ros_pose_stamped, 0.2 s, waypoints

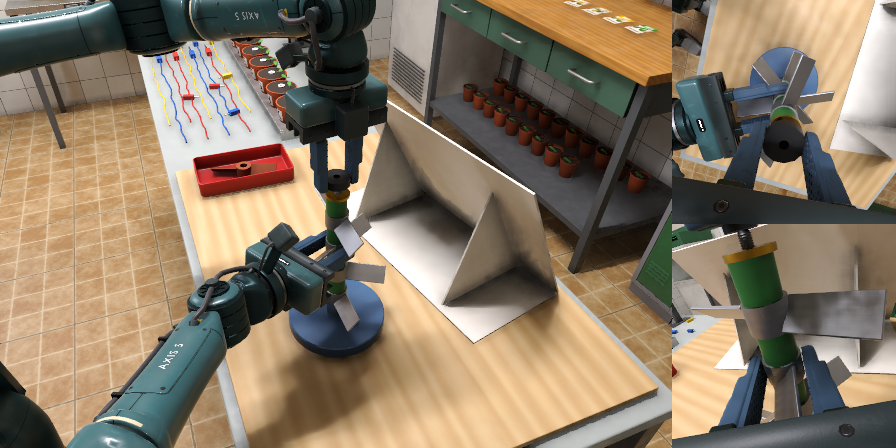R 561 191 169, 67 72 -18, 73 -68 0, 33. L 562 195 282, 0 0 -100, 90 43 0, 33. Camera 525 -356 656, 5 77 -63, 100 -6 0
right_pose: {position: {x: 0.5613, y: 0.1913, z: 0.1689}, orientation: {x: -0.703, y: -0.306, z: -0.588, w: 0.257}}
right_gripper: {position: 0.0328}
left_pose: {position: {x: 0.5624, y: 0.1948, z: 0.2823}, orientation: {x: -0.533, y: -0.846, z: 0.000, w: 0.001}}
left_gripper: {position: 0.0333}

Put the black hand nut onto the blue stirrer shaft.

right_pose: {position: {x: 0.5614, y: 0.1914, z: 0.1678}, orientation: {x: -0.704, y: -0.306, z: -0.588, w: 0.257}}
right_gripper: {position: 0.0003}
left_pose: {position: {x: 0.5625, y: 0.1937, z: 0.2784}, orientation: {x: -0.531, y: -0.847, z: 0.001, w: 0.000}}
left_gripper: {position: 0.0004}
